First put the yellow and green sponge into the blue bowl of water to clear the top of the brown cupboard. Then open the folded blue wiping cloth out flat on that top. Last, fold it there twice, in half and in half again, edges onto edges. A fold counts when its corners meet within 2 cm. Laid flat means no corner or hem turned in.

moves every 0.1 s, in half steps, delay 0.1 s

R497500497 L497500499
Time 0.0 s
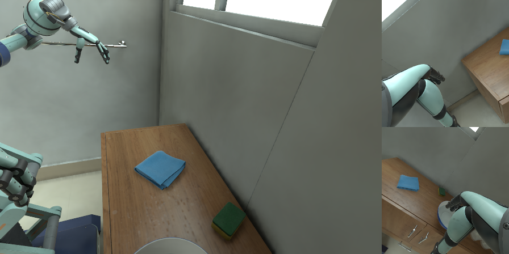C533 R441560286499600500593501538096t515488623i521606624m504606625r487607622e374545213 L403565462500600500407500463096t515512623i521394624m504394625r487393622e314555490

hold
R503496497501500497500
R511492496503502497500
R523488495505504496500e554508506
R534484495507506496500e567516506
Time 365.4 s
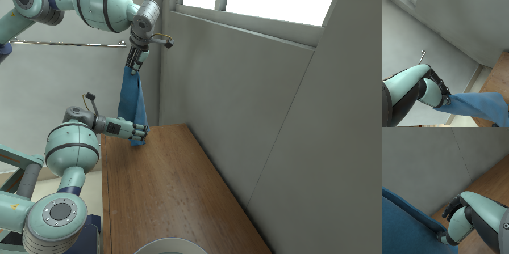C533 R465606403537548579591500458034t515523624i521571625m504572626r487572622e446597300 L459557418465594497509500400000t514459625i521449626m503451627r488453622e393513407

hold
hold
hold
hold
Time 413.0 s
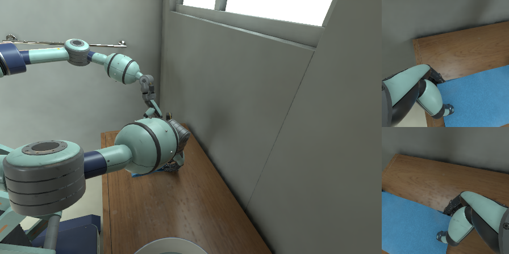C533 R489630383435573521575558531036t515521624i521572625m504573625r487571622e453561298 L468629438469574440424443469035t515479624i521427625m504431624r488433621e381559468

Rt500501500 Lt500499500i500501500m500493501r500491500
R497496499 L497502499t500499500i500501500
R500494500 L498500501m500494502r499493501
R503492501 L501498502m499495502
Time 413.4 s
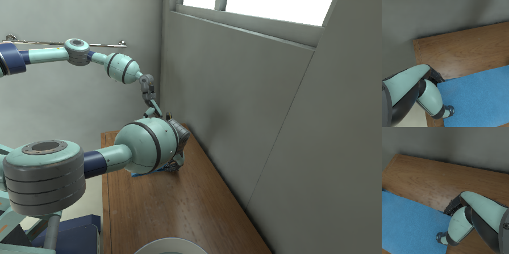C533 R489630383435573521575558531037t515521624i521573625m504573625r488573622e453561298 L469628438469574440424443469037t515479624i521427625m505427624r488427621e381559468

R503494503 L503498503
R505494503 L505498503r499496501
R509494501 L508498504m500498500r499497501
R509494503 L509496503m500499500r499498501
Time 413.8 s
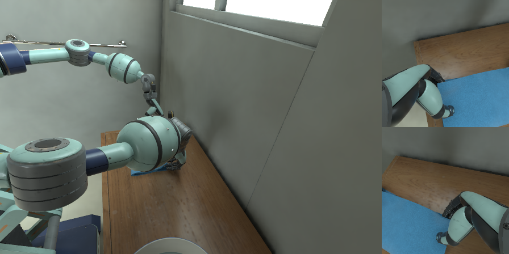C533 R491629384435573521575558531037t515521624i521573625m504573625r488573622e453561300 L470628439469574440424443469038t515479624i521427625m504425626r488424621e382559467

R509494503 L511496503
R510494505 L512496505m500501500r500499500
R512494505 L512496505m500502500r500501500
R512496505 L512496505m500503500
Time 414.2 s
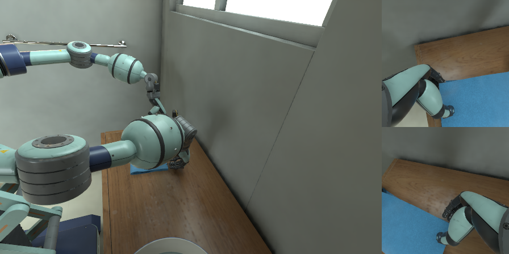C533 R495628386435573521575558531037t515521624i521573625m504573625r488573622e453562303 L474627440469574440424443469038t515479624i521427625m504425625r487424622e385560465

R514494504 L513494506r500502500
R514492504 L514490506r500502500
R510488505499500498500 L512486505502500499500
R505480503501498491500 L507478502506502494500
